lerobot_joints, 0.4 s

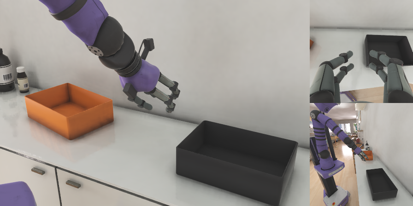R joints -4 5 22 134 76 4 -4, 482 225 1030, 55 36 -75, 66 -74 12, 40, tips 18 -28 147, 18 28 147, -18 28 147, -18 -28 147. Torso joints 524. Camera 257 -518 1362, 25 88 -40, 96 -28 -1
{"j1.pos": -4.4, "j2.pos": 4.6, "j3.pos": 21.6, "j4.pos": 133.9, "j5.pos": 76.5, "j6.pos": 3.8, "j7.pos": -4.2, "grip.pos": 31, "thumb_x.pos": 18.4, "thumb_y.pos": -27.6, "thumb_z.pos": 146.7, "index_x.pos": 18.4, "index_y.pos": 27.9, "index_z.pos": 146.6, "middle_x.pos": -18.4, "middle_y.pos": 27.9, "middle_z.pos": 146.6, "ring_x.pos": -18.4, "ring_y.pos": -27.8, "ring_z.pos": 146.6, "t1.pos": 524.3}

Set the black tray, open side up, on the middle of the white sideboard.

{"j1.pos": -8.0, "j2.pos": 14.6, "j3.pos": 23.7, "j4.pos": 130.0, "j5.pos": 73.6, "j6.pos": -15.6, "j7.pos": 3.3, "grip.pos": 31, "thumb_x.pos": 18.4, "thumb_y.pos": -27.8, "thumb_z.pos": 147.1, "index_x.pos": 18.4, "index_y.pos": 28.2, "index_z.pos": 146.7, "middle_x.pos": -18.4, "middle_y.pos": 28.2, "middle_z.pos": 146.7, "ring_x.pos": -18.4, "ring_y.pos": -28.1, "ring_z.pos": 146.7, "t1.pos": 524.4}
